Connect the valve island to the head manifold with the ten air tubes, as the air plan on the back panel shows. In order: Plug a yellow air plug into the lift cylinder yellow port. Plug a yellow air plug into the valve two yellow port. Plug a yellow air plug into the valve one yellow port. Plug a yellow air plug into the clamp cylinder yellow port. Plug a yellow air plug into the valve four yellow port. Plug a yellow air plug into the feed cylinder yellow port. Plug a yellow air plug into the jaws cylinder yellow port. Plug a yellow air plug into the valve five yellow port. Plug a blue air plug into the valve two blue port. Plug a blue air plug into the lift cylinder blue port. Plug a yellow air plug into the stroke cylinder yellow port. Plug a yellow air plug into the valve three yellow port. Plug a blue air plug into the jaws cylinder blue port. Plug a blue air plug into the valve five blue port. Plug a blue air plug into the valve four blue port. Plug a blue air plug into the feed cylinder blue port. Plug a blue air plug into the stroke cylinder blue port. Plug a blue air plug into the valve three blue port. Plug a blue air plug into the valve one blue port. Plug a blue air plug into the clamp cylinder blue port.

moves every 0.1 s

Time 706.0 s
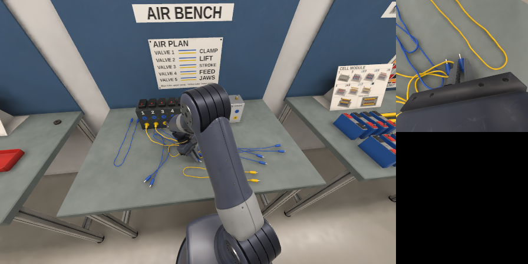C547 R502661352543587475449501414012e506551316

R499484501500497500500
R489475507500489500500
R478470515500480500500
R469473522500472500500
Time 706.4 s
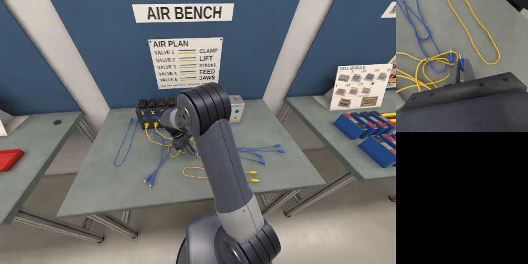C547 R497652356547587483464501407012e505548312

R464480525500467500500
R462486526500464500500
R463489525501463500500
R465491524501463501500
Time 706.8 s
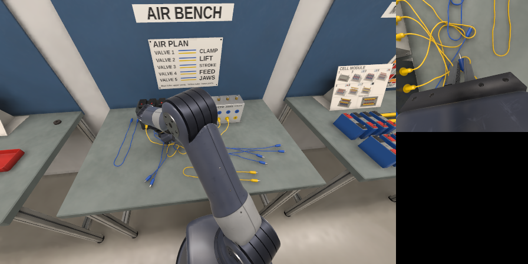C547 R481645367550586509517500401012e498550309

R467491524500463501500
R468491523500463500500
R467491523500463500500
R466491523500463501500
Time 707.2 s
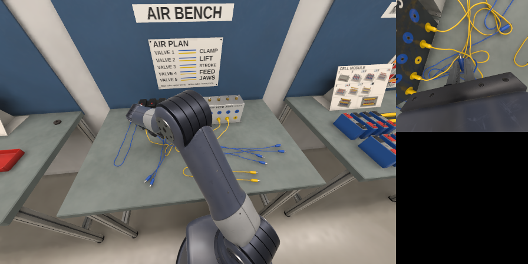C547 R464641379535586536572500430012e495550306

R466491524501463501500
R465491525501463501500
R465492527500464500500
R467495530500467500500
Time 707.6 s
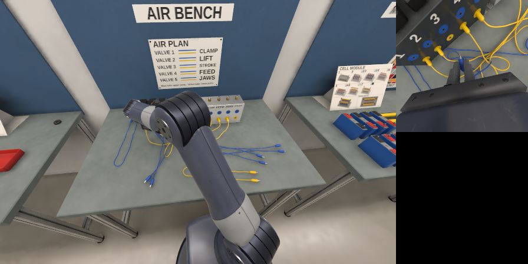C547 R448637391512586549597499478012e494551307

R469497531500471501500
R477501527500478501500
R486503522501484501500
R492504517501490501500
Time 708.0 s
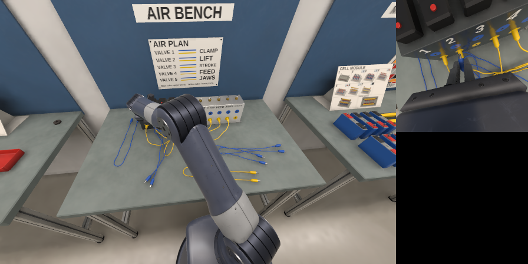C547 R439638402496586551600500508012e493556313

R497503511500494500500
R499502506500497500500
R500501502
hold
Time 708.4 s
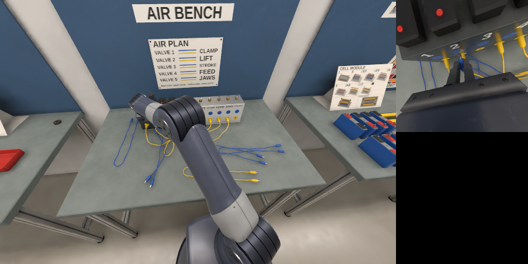C547 R438640404494586550599500512012e492559316

hold
hold
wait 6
R501498501
R502498503
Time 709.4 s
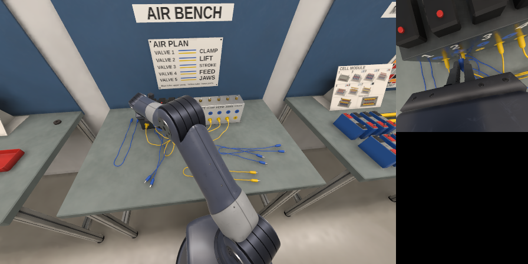C547 R438639405495586550599500511012e492559316

hold
R501499501
R500499502
R500499505
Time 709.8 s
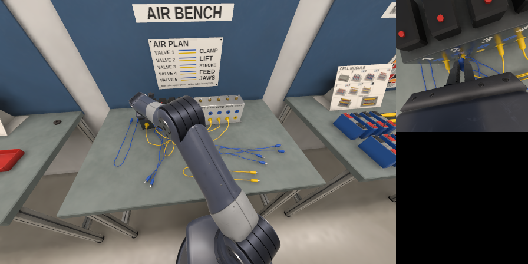C547 R438639406495586550599500511012e492560317

R501499507
R500499508
R500499510
R500499510
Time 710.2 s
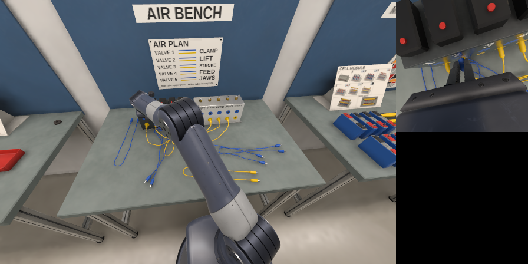C547 R437639409495587549599499511012e491562319

R500499510
R500499508
hold
hold
R501499503
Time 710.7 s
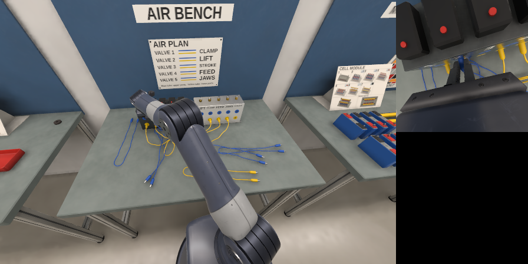C547 R437639410495587549599499511012e491563320

R501499500
R501499499
hold
hold
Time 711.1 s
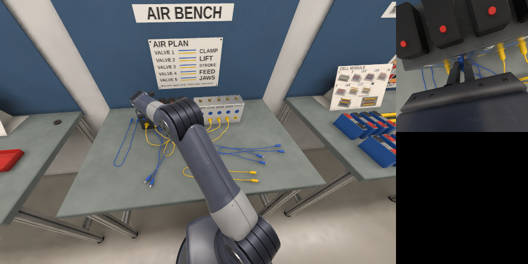C547 R437639409495586550599500511012e491562319

R502498500500500500514
hold
hold
hold
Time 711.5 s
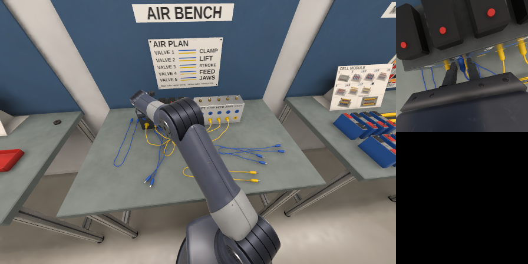C547 R438639409495586550599500511026e492562319

R501496496
R501490492
R508484483500506501500
R520481472500516501500
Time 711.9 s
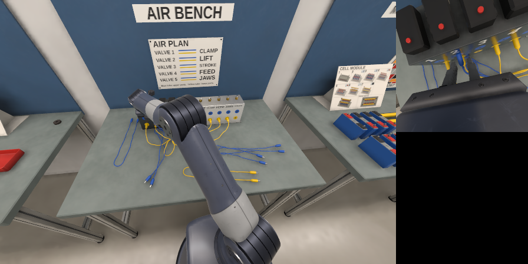C547 R439636406496586550600500508026e493558316

R531486466500526500500
R537498468500533499500
R541507472500537499500
R539510476500538500500
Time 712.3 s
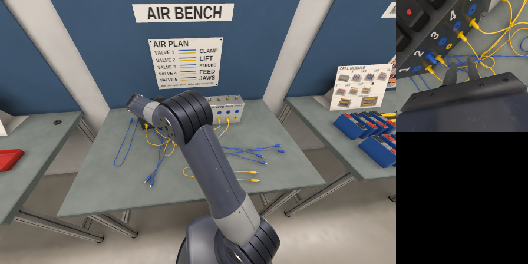C547 R456635391521586546590501457026e495551308

R538510477500539500500
R536510479500539500500
R534510480500538500500
R534511480499538499500
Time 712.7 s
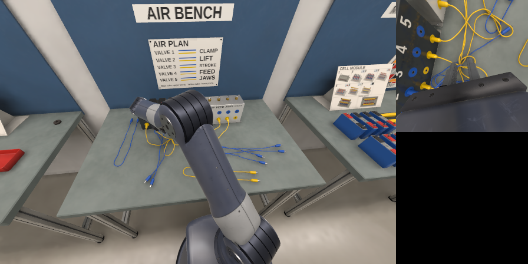C547 R470639383542586528553502415026e496552310

R535511480499538499500
R535511479500539500500
R536510478500539500500
R537511478500538500500
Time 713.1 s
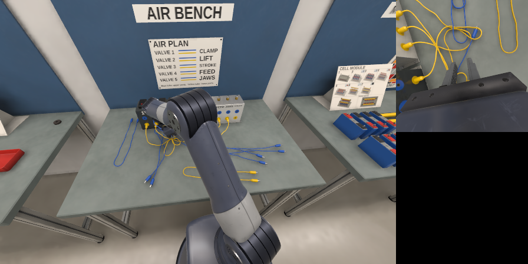C547 R483644375550586503505501400026e499553314

R538512478500536500500
R538511478500533500500
R533509480500527500500
R528508483500520500500
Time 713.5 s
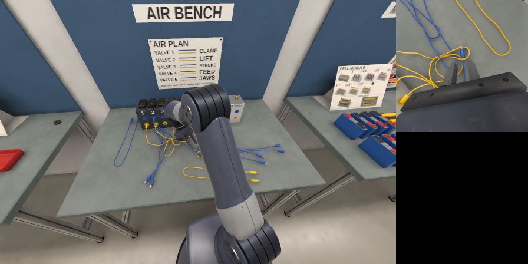C547 R500649365545587478453502412026e507552317

R523507486500514500500
R516504490500509500500
R510502494500505500500
R505501497500503500500
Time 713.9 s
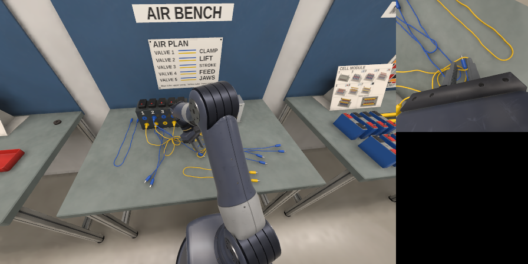C547 R506651361542587472442502418026e511550318

hold
hold
R501499499
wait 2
R496501503500500500489
R490503507
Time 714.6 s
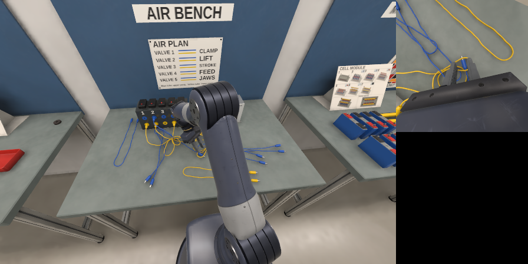C547 R506651362542587472442502419024e511551318

R481505513500501501500
R474506517
R475506517500501500500
R480505513500501500500
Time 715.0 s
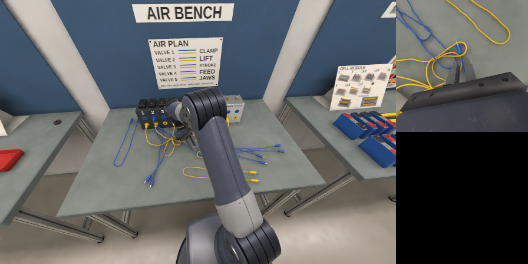C547 R496654368541587471441501420015e505558323

R486503509
R491502506500500501500
R496501503
hold
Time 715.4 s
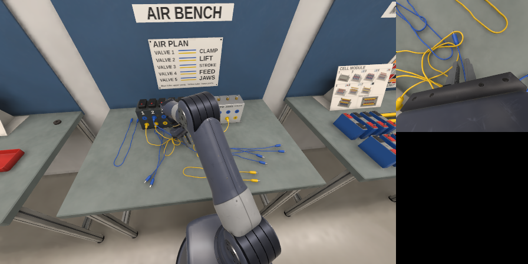C547 R491655372540587471440501420015e503562326

R500499500
hold
hold
hold
R503504500500501500500
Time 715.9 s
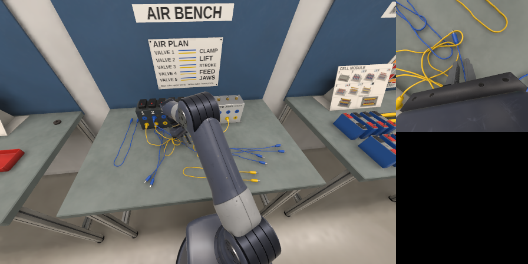C547 R491655372540587471440501420015e502562326

R503510501
R503515501
R502515500
R501513499
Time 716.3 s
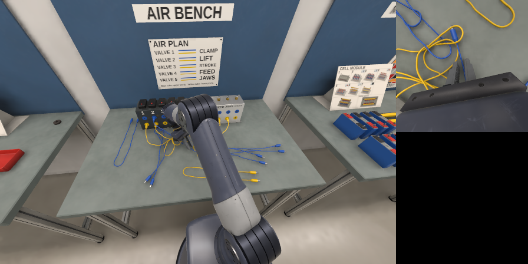C547 R492662373540587470439501420015e502565328

R501509499501500500500
R501504499
R501502499
R501502499500500500485
